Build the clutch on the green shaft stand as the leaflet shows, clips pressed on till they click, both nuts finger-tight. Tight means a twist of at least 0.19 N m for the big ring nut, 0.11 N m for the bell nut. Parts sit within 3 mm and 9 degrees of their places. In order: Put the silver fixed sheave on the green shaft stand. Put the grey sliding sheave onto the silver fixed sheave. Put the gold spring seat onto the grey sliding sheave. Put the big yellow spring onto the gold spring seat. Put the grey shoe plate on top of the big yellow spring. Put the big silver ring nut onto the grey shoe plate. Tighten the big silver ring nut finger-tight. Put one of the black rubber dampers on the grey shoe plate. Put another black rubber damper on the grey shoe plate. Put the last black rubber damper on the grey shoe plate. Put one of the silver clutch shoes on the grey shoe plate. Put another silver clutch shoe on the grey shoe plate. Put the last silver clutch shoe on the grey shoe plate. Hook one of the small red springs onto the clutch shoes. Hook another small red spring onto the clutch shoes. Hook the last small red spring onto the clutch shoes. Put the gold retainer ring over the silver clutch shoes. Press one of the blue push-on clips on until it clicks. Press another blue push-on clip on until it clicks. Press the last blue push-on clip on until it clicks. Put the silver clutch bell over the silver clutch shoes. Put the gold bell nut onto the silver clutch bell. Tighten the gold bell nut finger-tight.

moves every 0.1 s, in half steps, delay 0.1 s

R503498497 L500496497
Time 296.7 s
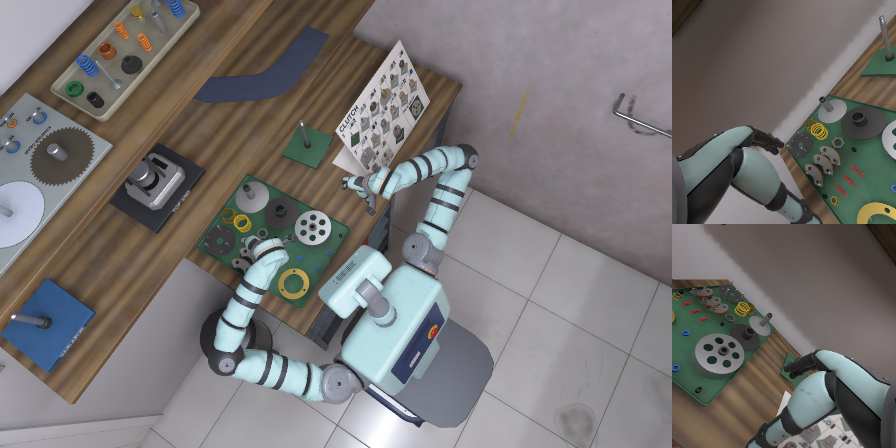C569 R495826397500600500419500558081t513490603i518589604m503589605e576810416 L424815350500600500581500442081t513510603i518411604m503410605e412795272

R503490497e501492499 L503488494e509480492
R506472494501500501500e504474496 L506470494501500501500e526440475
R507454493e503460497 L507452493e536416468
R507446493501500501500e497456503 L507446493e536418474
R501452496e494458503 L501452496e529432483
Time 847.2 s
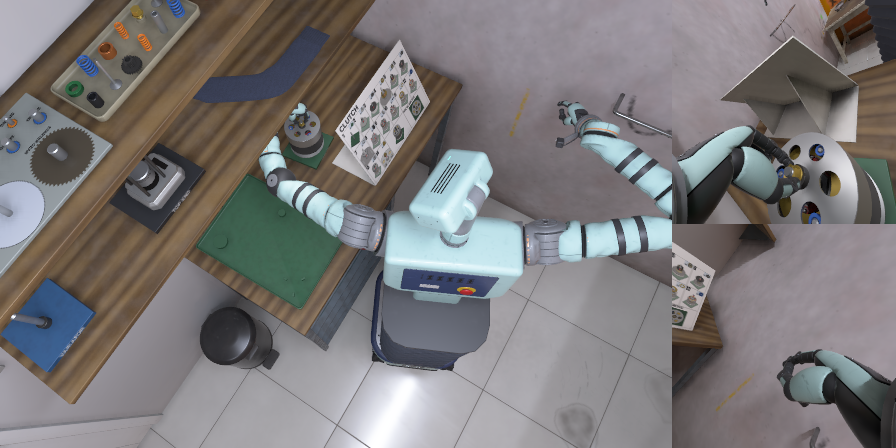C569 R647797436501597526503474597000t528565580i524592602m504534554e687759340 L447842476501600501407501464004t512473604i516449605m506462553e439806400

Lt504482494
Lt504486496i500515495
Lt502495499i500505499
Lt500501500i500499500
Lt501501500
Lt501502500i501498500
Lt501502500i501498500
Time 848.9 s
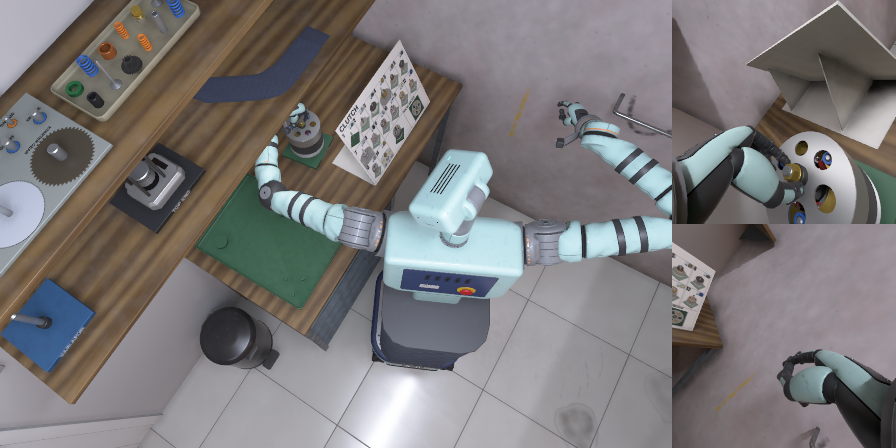C569 R647796436501597526503474597000t528565580i524592602m504534554e687759340 L446842476500600499445499416013t512479604i513442605m505464561e430806384

L504498499502396499500
L504496499502396499500
L502496499503394501500
L501496497501394502500e519512540
L502494499501402502500t501498500i500503500
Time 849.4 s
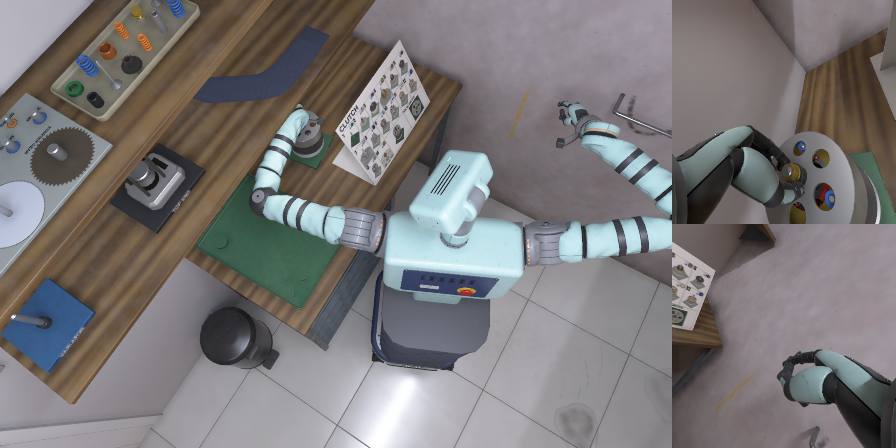C569 R647796436501597526503474597000t528565580i524592602m504534554e687760340 L447842476500600499531499405013t512479604i513442606m505464562e429801383

L502494499501440502500t500495500i500506500
L502494499501478502500
Lt500496500i500506500
L499498496t500496500i500501499
hold
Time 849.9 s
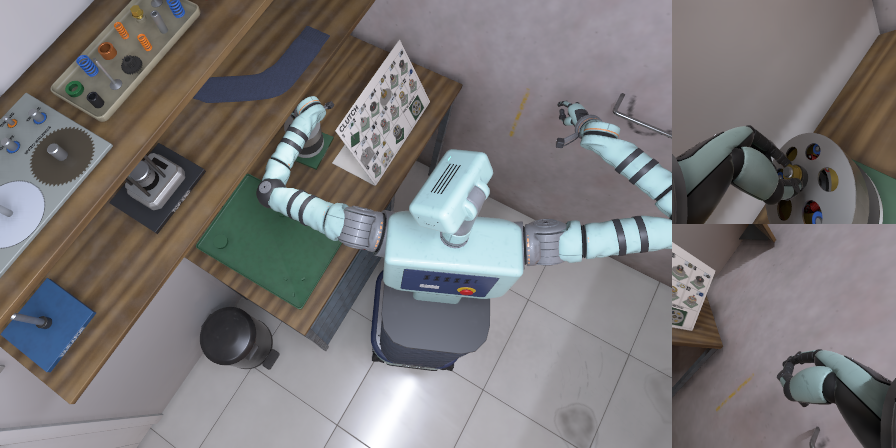C569 R647796436501597526503474597000t528565580i524592602m504534554e687759340 L447842476500600501571501430007t513474604i513446606m505464562e433804390

Lt500495499i501509498
Lt502483494i504522493m500500498
Lt503472486i506532484m501500497
Lt504469484i505534481
L502498499500506500500t506469484m500500497
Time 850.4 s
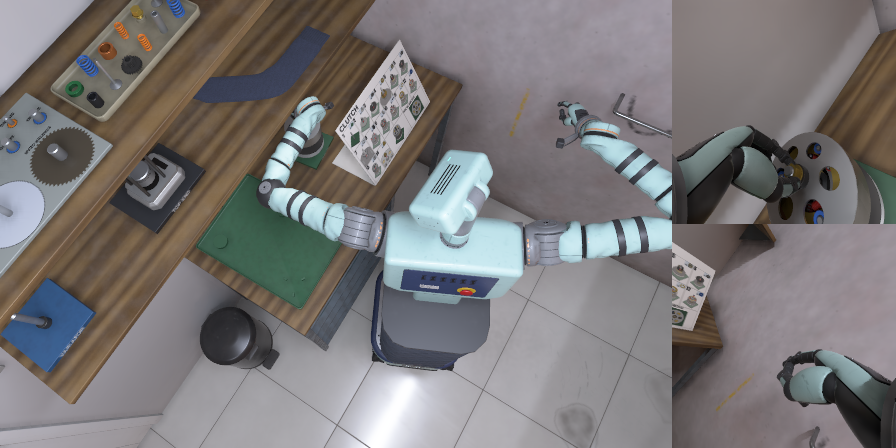C569 R647796436501597526503474597000t528565580i524592602m504534554e687759340 L446842476500600501571501430002t510472604i517450606m505464560e433804390

L499498496498534501500t508469484m500500497
L498498494499566498500t510468483
L498500494499580498500m500500497
L498500494500582500500
L499500496500584500500
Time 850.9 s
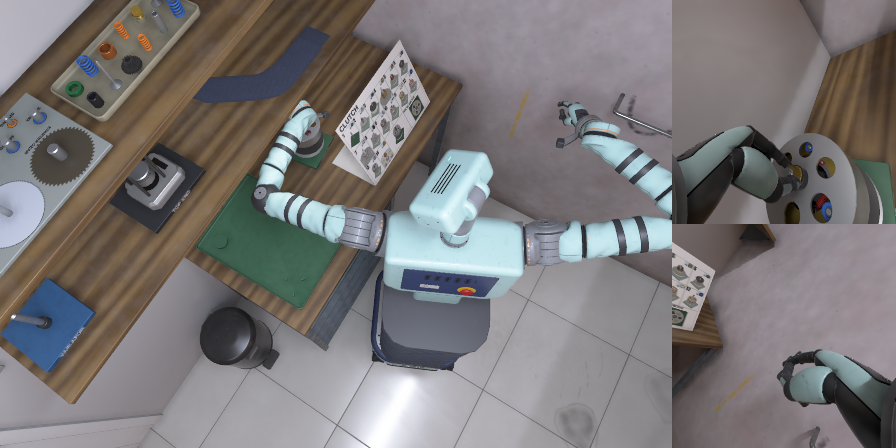C569 R647796436501597526503474597000t528565580i524592602m504534554e687759340 L446842476500600500530500405003t514472604i513449606m505463556e428801382

L501500497500584500500t503469484m500500498e499512491
L503500498500584500500
L505500497499578498500
L505500497501548497500t497470484m500499499
L506500494502518499500
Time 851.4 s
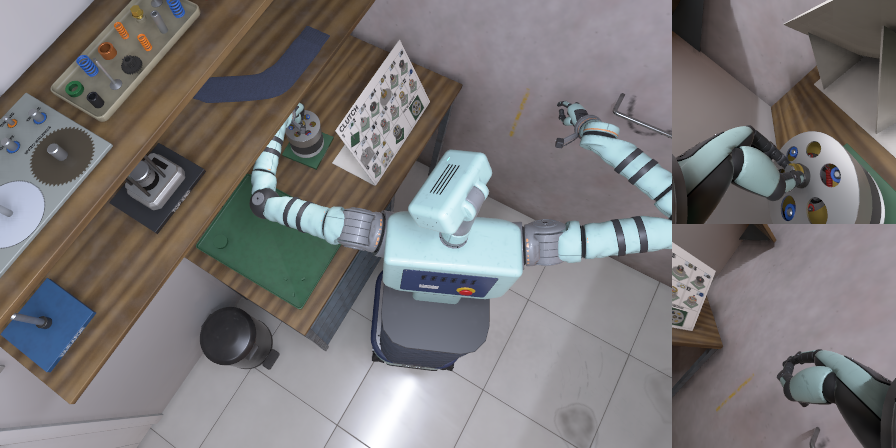C569 R647796436501597526503474597000t528565580i524592602m504534554e687760340 L446842476500600500463500407002t520471604i513449606m505463554e429804383

hold
hold
Lt495478490i505527487
Lt498492497i502510497
Lt500501500i500499500
Lt500501500i500499500
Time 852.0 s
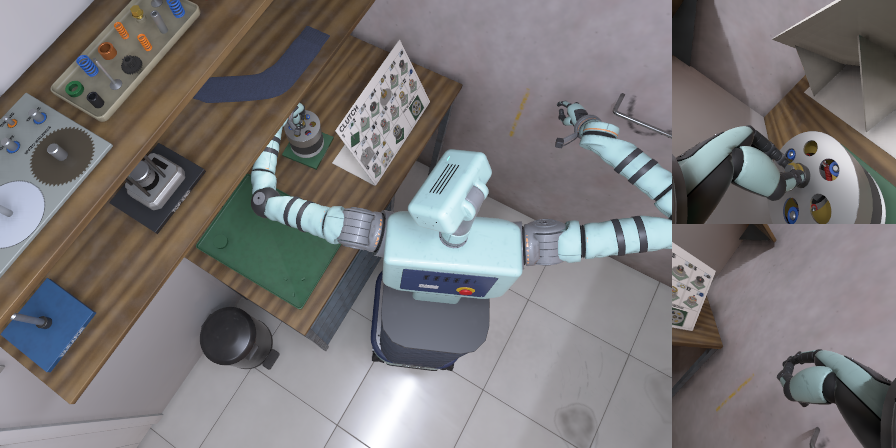C569 R647796436501597526503474597000t528565580i524592602m504534554e687759340 L446842476500600501456501410004t521471604i513447606m505463553e429805383

Lt500502500i500499499
Lt500502500i500500499
Lt499506500i500497499m500500501
Lt496507501i500496500m500500502
Lt494505501i500496500m500501506
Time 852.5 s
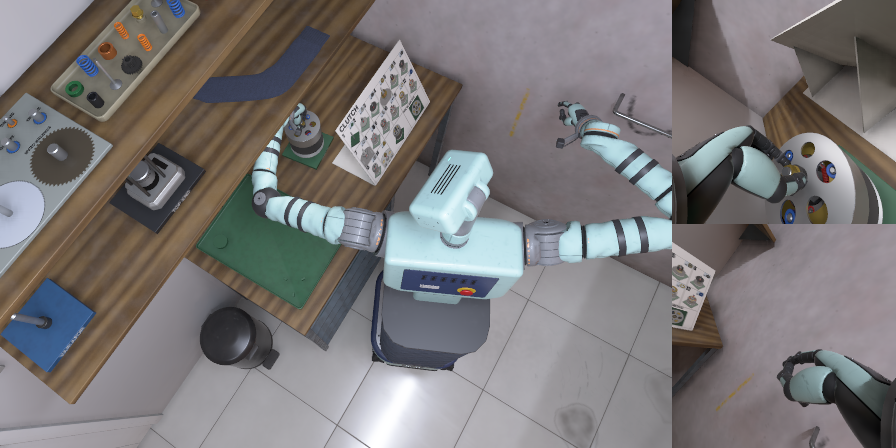C569 R647796436501597526503474597000t528565580i524592602m504534554e687760340 L447842476500600501455501410011t520476604i512443605m505463554e429805383

Lt494503501i500499500m500500505
L502496499m500500505
Lt497501500m500500502
Lm500500502
Lm500500502
hold
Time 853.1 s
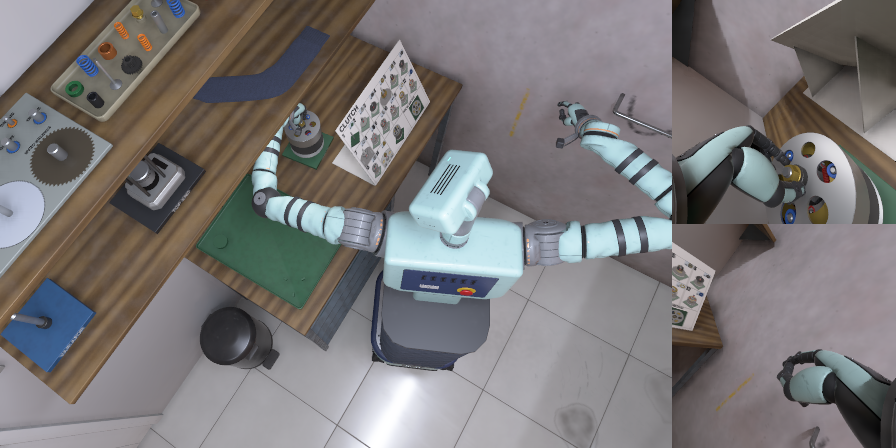C569 R647796436501597526503474597000t528565580i524592602m504534554e687760340 L447842476500600501455501410015t513480605i512441605m506463560e430805383

L501496497500496500500m500500502
L499496498498476501500
L499496498498454501500
L501498497500444500500
L502498496502448499500t500497500i500503500
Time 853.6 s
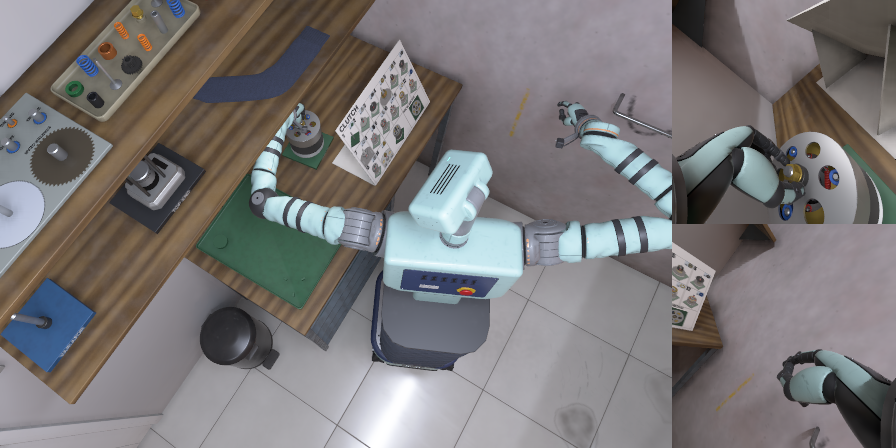C569 R647796436501597526503474597000t528565580i524592602m504534554e687760340 L446842476500600500483500401015t513480605i513441605m506463562e428801381

L502496499502468499500t500495500i500505500
L502496499500488500500t500495500i500505500
Lt500495500i500505500
Lt500495500i501505500
Lt500496499i501505499
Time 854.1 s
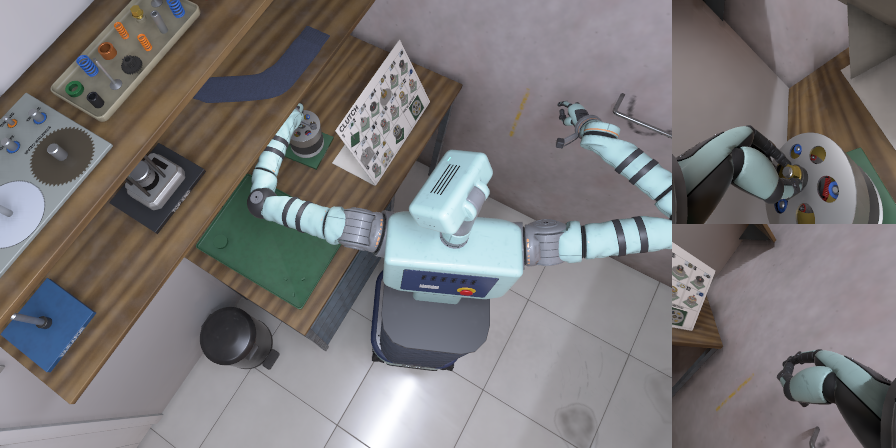C569 R647796436501597526503474597000t528565580i524592602m504534554e687760340 L447842476500600500498500400006t513474605i513447606m506463562e427800381

Lt500494498i501507498m500500498
Lt500491497i501510497m500500497
L501498497500504500500t501491497i502511497
L501498497500528500500t501490498i502511497m500500497e503514498
L501498497500554500500t501489497i502512496
L501498497500566500500t500488497i502513496m500500497
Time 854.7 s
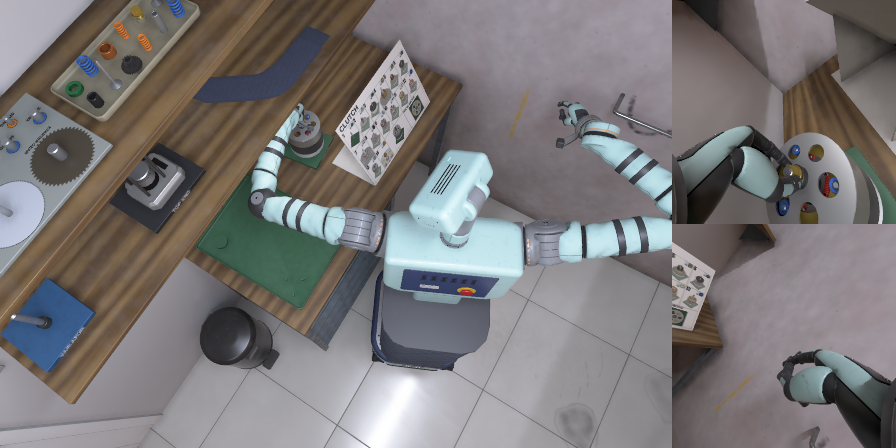C569 R647796436501597526503474597000t528565580i524592602m504534554e687759340 L446842476500600500477500403005t515472604i513447606m506463558e428802381

L501498497500566500500t499488496i503515495
L502498496500542500500t497487496i503516495m500500498
Lt496486495i503518494m500500498
Lt496485495m500500498
Lt497491497i501510496m500500498
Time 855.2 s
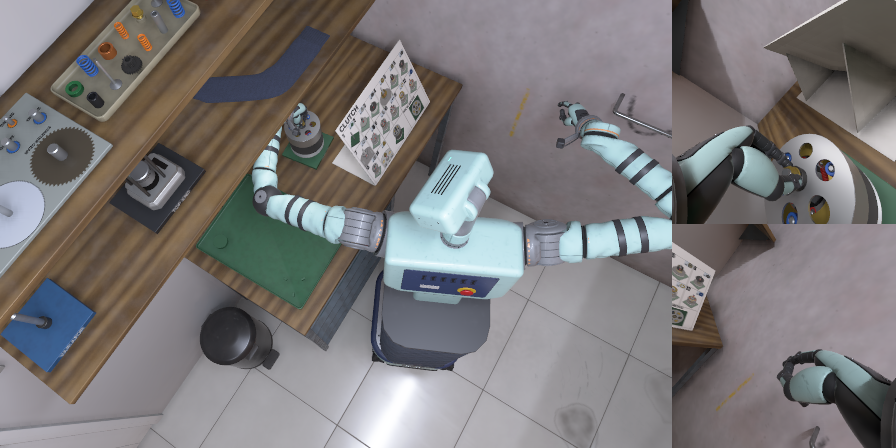C569 R647797436501597526503474597000t528565580i524592602m504534554e687759340 L447842475500600500448501415003t515472604i513449605m506463555e430804384

L496498501t498493498i501508498
Lt500498499i501503499m500500501
Lt501500500i500499500
Lt500501500i500499500
Lt500501500i500498500
Lt499502500i500498500
Lt499505500i500495500m500500501
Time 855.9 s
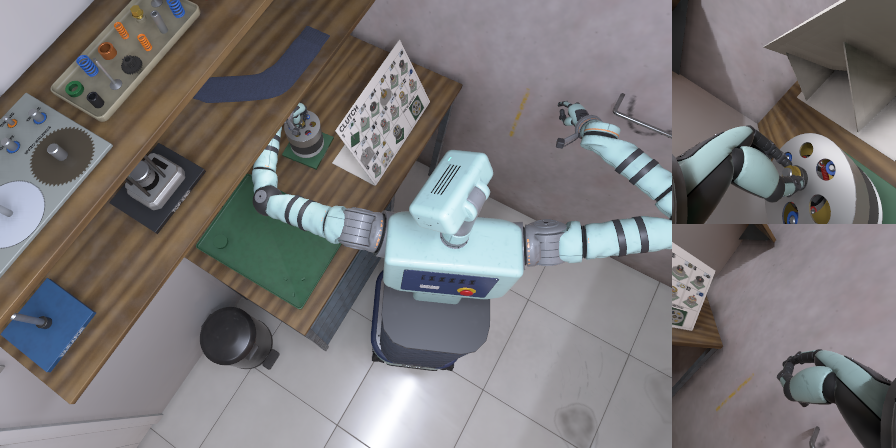C569 R647796436501597526503474597000t528565580i524592602m504534554e687760340 L447842476500600500448500415008t516475605i514446606m506463555e430804385

Lt497507499i499493499m500500504
Lm500500505
L501496497t498503500i499498500m499500505
L501494497t499500500
L501484497
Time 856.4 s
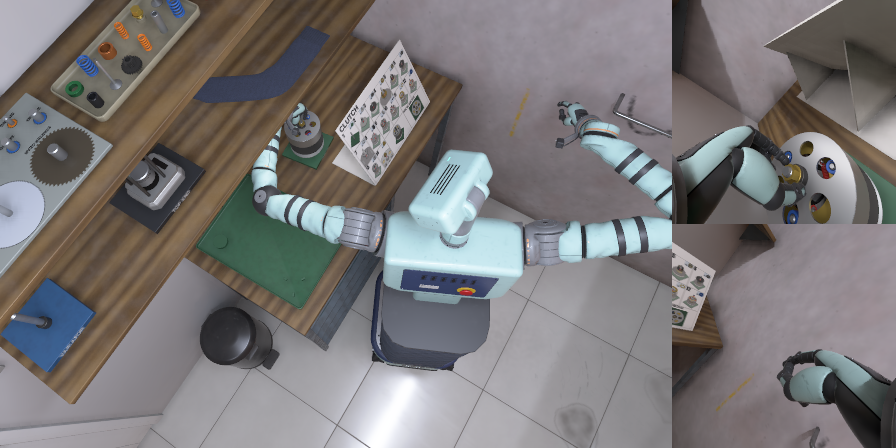C569 R647796436501597526503474597000t528565580i524592602m504534554e687759340 L446842476500600500448500414017t513481604i512440605m505463561e430804385

L501472497i500501500m500500501
L501468497
L501470497
L501480497
hold
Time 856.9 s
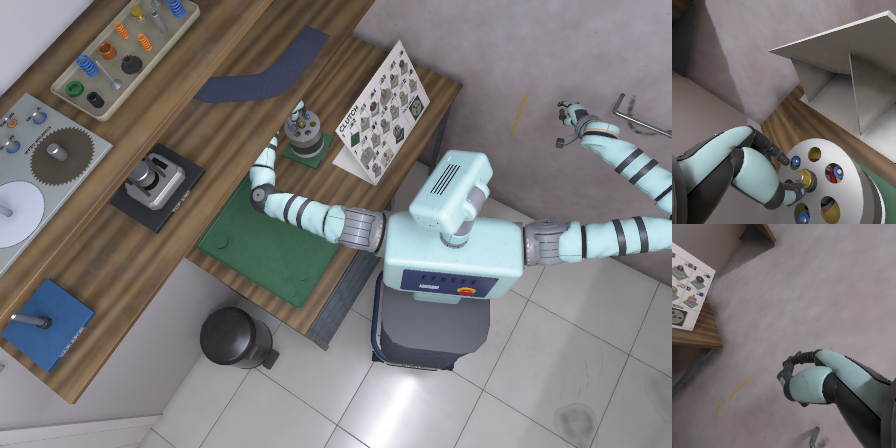C569 R647796436501597526503474597000t528565580i524592602m504534554e687759340 L446836476500600500448500414016t513480604i513440605m505463562e429801385

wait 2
Lt500501500i500499500m500500501
Lt500507502i501492502m500499509
Lt500518502i503482502m499488530
Lt500525500i505476499m498469540
Lt500523497i505480497m500453532
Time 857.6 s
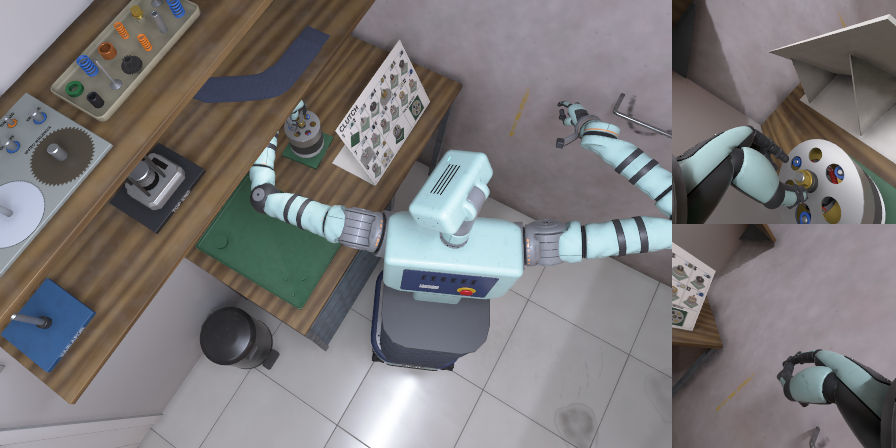C569 R647796436501597526503474597000t528565580i524592602m504534554e687759340 L446836476500600500448500414036t513492606i514427608m504460582e429801385

Li505488497m501458514
Lm502476502
Lm501489499
hold
hold
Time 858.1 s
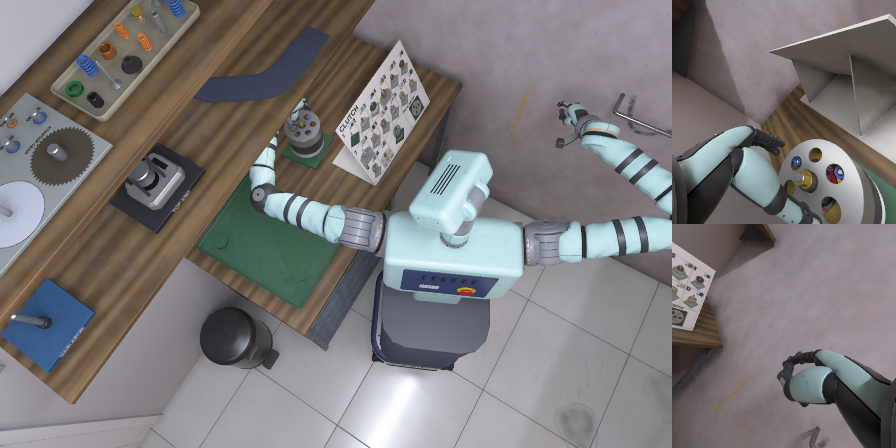C569 R647796436501597526503474597000t528565580i524592602m504534554e687759340 L446836476500600500448500414081t513510603i520411604m505412605e429801385

hold
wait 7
L502498499500488500500t500489501i500505501m500507500
L502500499500476500500t500484501i500511501m500512500
L501502497500464500500t500484501i500512501m500513500
L501504497500454500500t500487500i500512500m500513500
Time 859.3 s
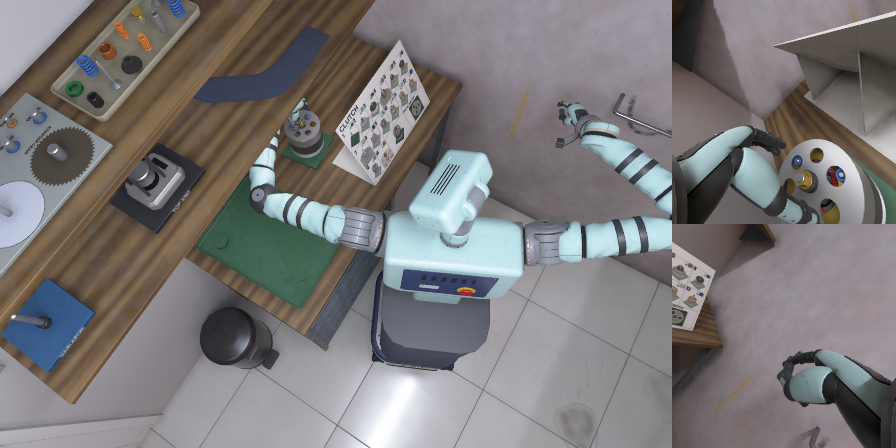C569 R647796436501597526503474597000t528565580i524592602m504534554e687759340 L447836476500600500459500409067t513499604i520419606m505419605e428799383

L501504497502452499500t500487500i500511500m500512500
L501504497502452499500t500494500i500511500m500512500
L501504497500460500500t500495500i500511500m500505500
L502500499501470502500t500497500i500505500m500505500
L502498499501484502500t500497500i500504500m500504500
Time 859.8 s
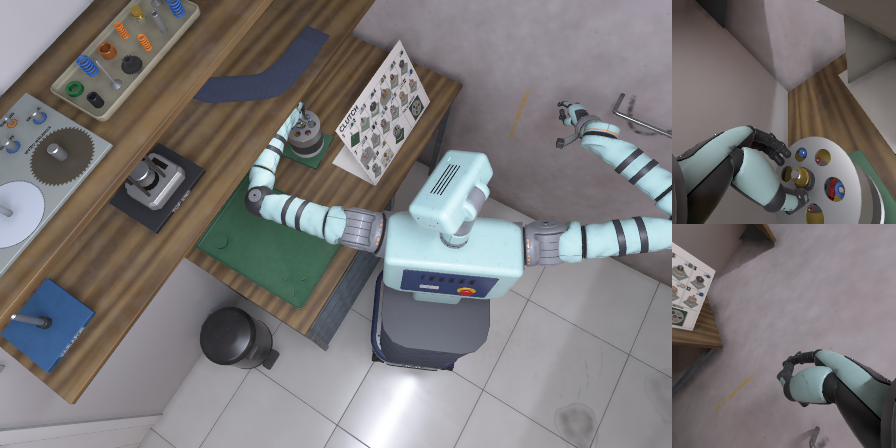C569 R647796436501597526503474597000t528565580i524592602m504534554e687760340 L446838476500600500500500400038t513486604i520436606m505435605e427796381

L501498497500494500500i500502500m500501500
L501504497t501490499i500507499m500505499e503514501
L501510497t500499500i500502500m500501500
L501512497i500499500
L501512497
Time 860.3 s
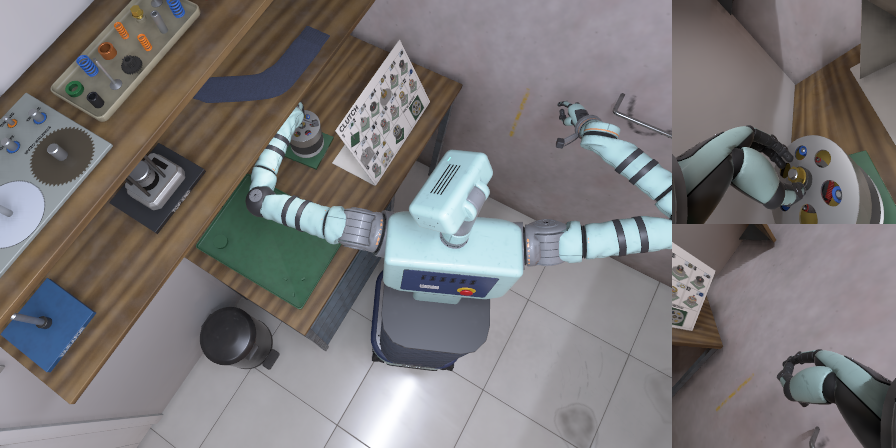C569 R647796436501597526503474597000t528565580i524592602m504534554e687759340 L446840476500600500505500400028t513480604i520441605m505439605e427798381

L501506497
L501500497
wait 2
Lt500495500i500506500m500504500
L502496499
Li500506500m500504500
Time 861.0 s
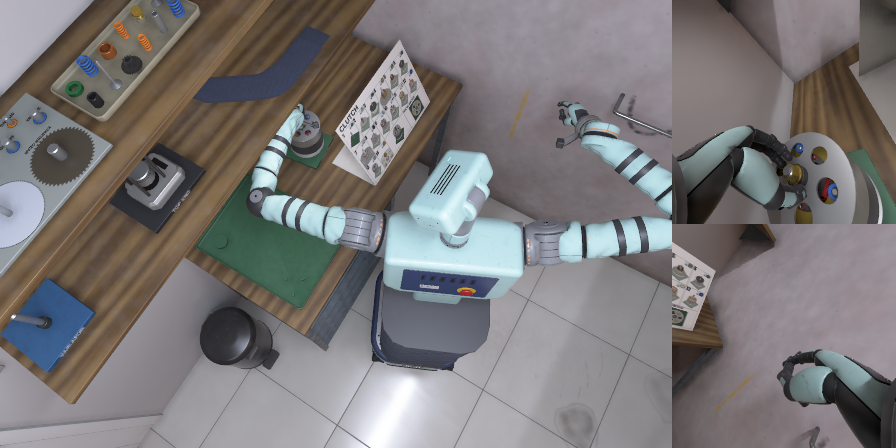C569 R647796436501597526503474597000t528565580i524592602m504534554e687759340 L447842476500600500505500400028t513481604i520441606m505440605e427799381

Lt500496500i500506500m500504500
Lt500496500i500506500m500504500
Lt500496500i500506500m500504500
Lt500496500i500501499m500504500
Lt500496500m500504500
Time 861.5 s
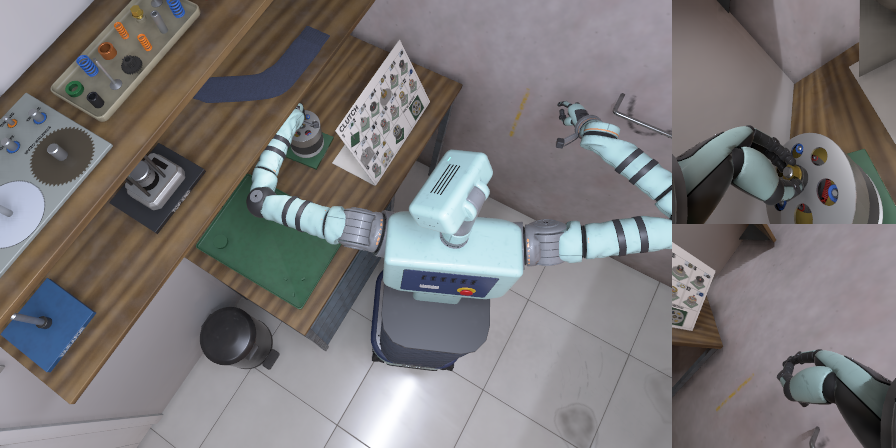C569 R647796436501597526503474597000t528565580i524592602m504534554e687759340 L447842476500600500505500400015t513475604i520448606m505446605e427799381

Lt499500500i500502499m501500500
Lt501489496i499509498m500505498
Lt502479491i498514496m499510495
Lt502477490i497513495m499512494
L499496498i497512496m499513494
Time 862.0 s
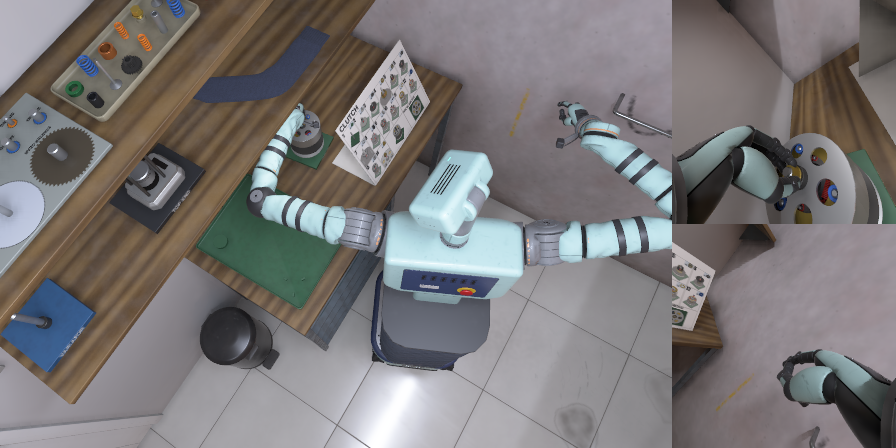C569 R647796436501597526503474597000t528565580i524592602m504534554e687759340 L447842476500600500505500400010t512472604i520452605m505447605e427799381

Lt504475489i497513495m500514493
Lt504472486i497514494m500516492
Lt505470484i496515493m499517491
L499496498500508500500
L499496498500524500500
L496496498500534500500t505470485
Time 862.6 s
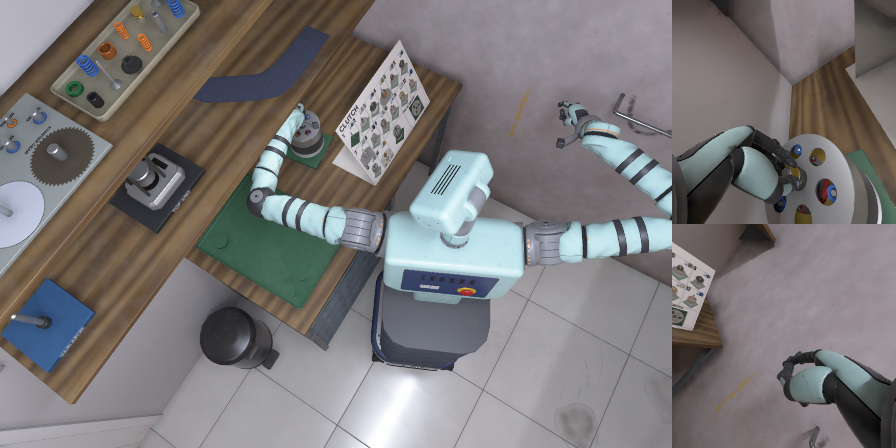C569 R647796436501597526503474597000t528565580i524592602m504534554e687759340 L447842476500600501500501400008t512471603i519452605m500449605e427799381

L494496499500536500500
L496496501500536500500i498518492
L497496499500536500500
L499496498500528500500t500471485m504512494
Lt498472485i497519491m504508495
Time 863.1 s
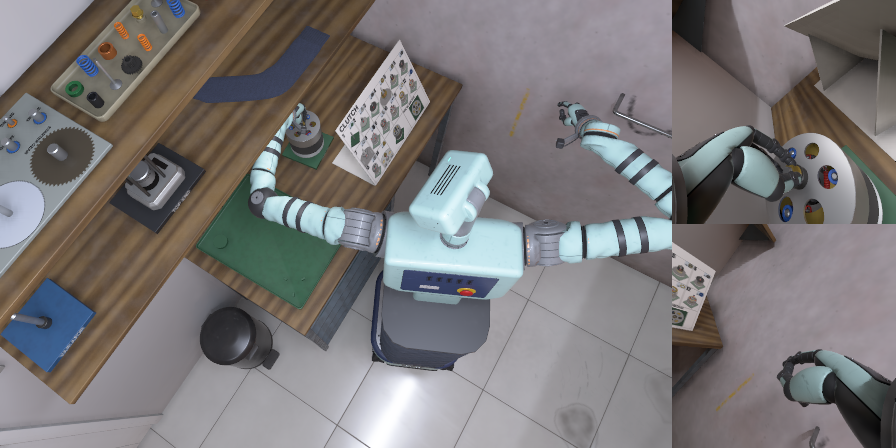C569 R647796436501597526503474597000t528565580i524592602m504534554e687760340 L446842476501600501465501406005t517470603i519450606m501454603e428801382

hold
hold
L506496498500502500500t494472485m501508496
hold
hold
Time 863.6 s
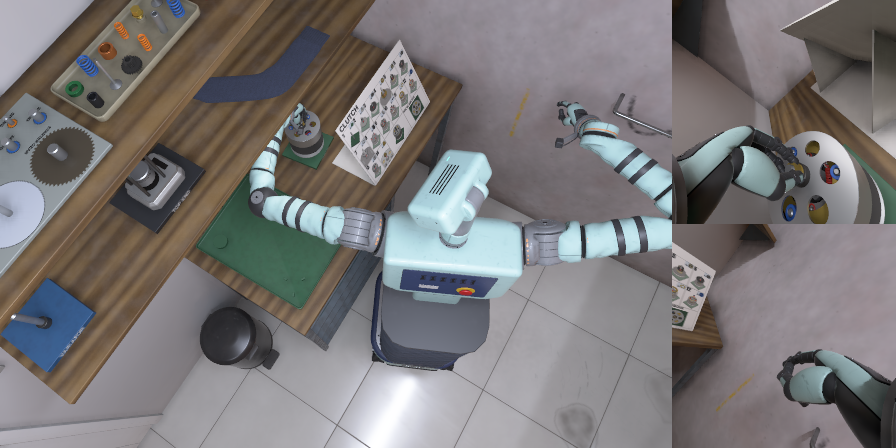C569 R646796436501597526503474597000t528565580i524592602m504534554e687759340 L446842476500600501464501407006t519470604i524451605m504453603e428801382

L506496498498514501500
L506496498498528501500
L508496497500534500500t492472484
L507496496499532498500
L507496496499520498500
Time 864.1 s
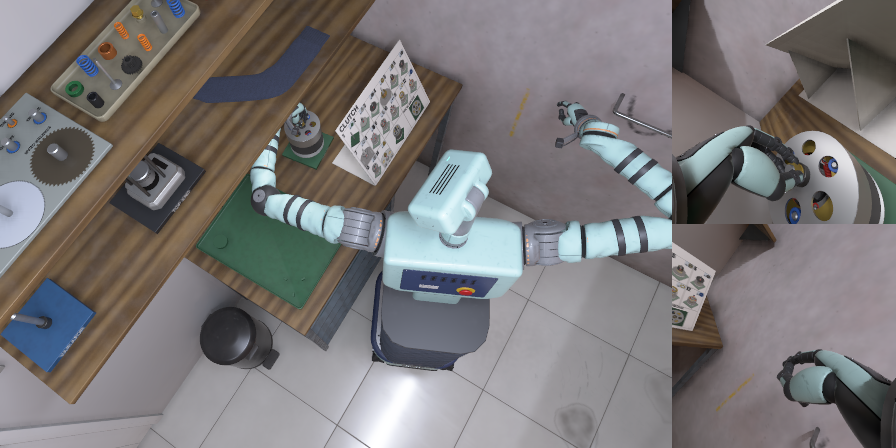C569 R646796436501597526503474597000t528565580i524592602m504534554e687759340 L446842476500600501447501415005t519470603i524451605m504454603e430803384

hold
Lt490472485m501507496
hold
L508496497500506500500
L507496496500526500500i492520491m500506497
L507496496498550501500
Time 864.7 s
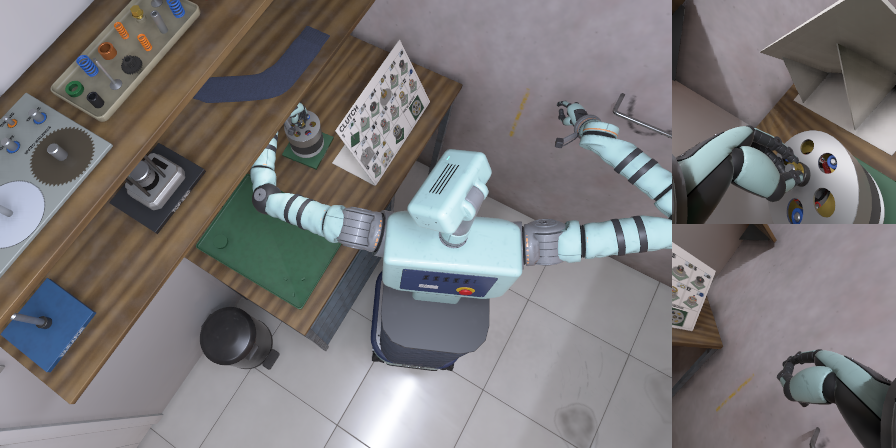C569 R646796436501597526503474597000t528565580i524592602m504534554e687759340 L445842476500600501440501420006t519470603i524450606m505454603e431804387

L508496497498560501500t489472485i492521490
L508496497500562500500
L507496496500562500500t486472485
L508496494500556500500i494522491
L508496494498536501500i494525488
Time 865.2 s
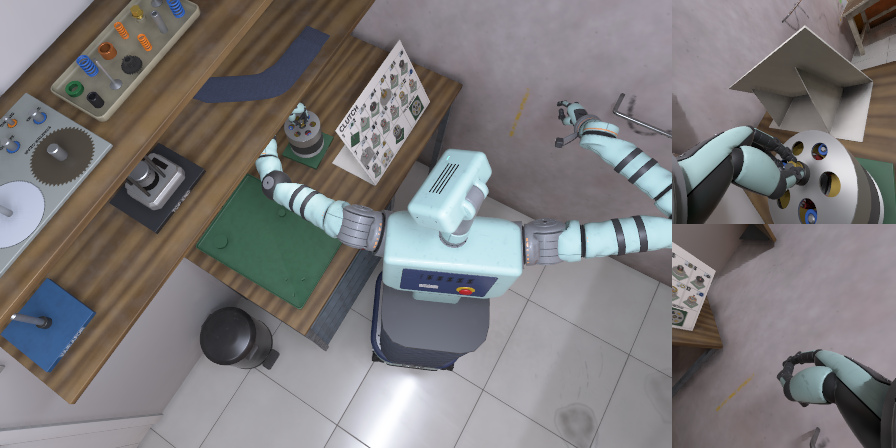C569 R646796437501597526503474597000t528565580i524592602m504534554e687759340 L446842477501600501408501461003t524467602i522447606m504458602e439804400

Lt493475486i495522491m501504496
Lt493473485i494525490m501507496
L507494493501502502500
hold
hold
